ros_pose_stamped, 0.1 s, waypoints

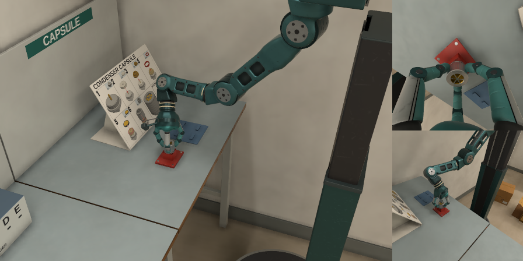R 518 -12 66, -1 -1 -100, 39 -92 0, 35, tips 0 -26 152, 22 13 152, -23 13 152. Base. Camera -86 1129 1056, 32 -75 -58, -92 -40 0
pose: {position: {x: 0.5179, y: -0.0119, z: 0.0655}, orientation: {x: 0.980, y: 0.197, z: -0.004, w: 0.003}}
gripper: {position: 0.0355}
thumb: {thumb_x: 0.0000, thumb_y: -0.0263, thumb_z: 0.1525}
index: {index_x: 0.0218, index_y: 0.0126, index_z: 0.1519}
middle: {middle_x: -0.0230, middle_y: 0.0133, middle_z: 0.1519}
base: {forward: 0.0000, left: 0.0000, turn_left: 0.000}

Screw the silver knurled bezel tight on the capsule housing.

pose: {position: {x: 0.5178, y: -0.0117, z: 0.0654}, orientation: {x: 0.989, y: -0.147, z: -0.001, w: 0.000}}
gripper: {position: 0.0205}
thumb: {thumb_x: 0.0000, thumb_y: -0.0119, thumb_z: 0.1468}
index: {index_x: 0.0079, index_y: 0.0036, index_z: 0.1450}
middle: {middle_x: -0.0079, middle_y: 0.0032, middle_z: 0.1449}
base: {forward: -0.0002, left: 0.0000, turn_left: 0.000}
